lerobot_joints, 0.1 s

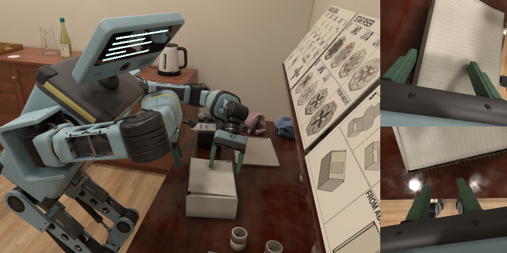R joints 144 16 -94 124 91 -83 98, 394 -4 118, 26 5 -97, 17 -98 0, 44. L joints 114 32 -76 92 -72 65 -21, 552 24 92, -6 -67 -74, -96 -17 23, 86. Torso joints 279. Base. Camera 609 -874 669, -18 88 -43, 98 22 4
{"right_j1.pos": 143.9, "right_j2.pos": 16.1, "right_j3.pos": -94.3, "right_j4.pos": 123.8, "right_j5.pos": 90.7, "right_j6.pos": -82.5, "right_j7.pos": 97.9, "right_grip.pos": 40, "left_j1.pos": 114.4, "left_j2.pos": 32.3, "left_j3.pos": -76.3, "left_j4.pos": 91.9, "left_j5.pos": -72.3, "left_j6.pos": 65.2, "left_j7.pos": -21.4, "left_grip.pos": 78, "t1.pos": 279.1, "forward.pos": 0.0, "left.pos": 0.0, "turn_left.pos": 0.0}

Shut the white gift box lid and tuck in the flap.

{"right_j1.pos": 143.9, "right_j2.pos": 16.1, "right_j3.pos": -94.4, "right_j4.pos": 123.7, "right_j5.pos": 90.7, "right_j6.pos": -82.5, "right_j7.pos": 97.8, "right_grip.pos": 40, "left_j1.pos": 114.5, "left_j2.pos": 32.4, "left_j3.pos": -76.6, "left_j4.pos": 92.6, "left_j5.pos": -73.5, "left_j6.pos": 64.4, "left_j7.pos": -21.3, "left_grip.pos": 78, "t1.pos": 279.1, "forward.pos": -0.1, "left.pos": 0.0, "turn_left.pos": 0.0}
